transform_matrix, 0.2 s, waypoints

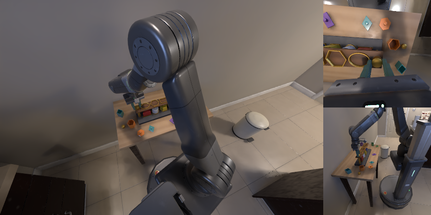R -5 513 960, 0 0 -100, -100 9 0, 31. Base. Head 54 52. Camera -128 63 1519, 36 49 -79, 81 -58 0
matrix: -0.093 -0.996 -0.005 -0.005 -0.996 0.093 -0.003 0.513 0.004 0.004 -1.000 0.960; gripper: 0.031
base: 0.000 0.000 0.000
head: 0.950 0.915

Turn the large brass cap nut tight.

matrix: -0.527 -0.850 -0.005 -0.005 -0.850 0.527 -0.002 0.513 0.004 0.003 -1.000 0.961; gripper: 0.000
base: 0.000 0.000 -0.001
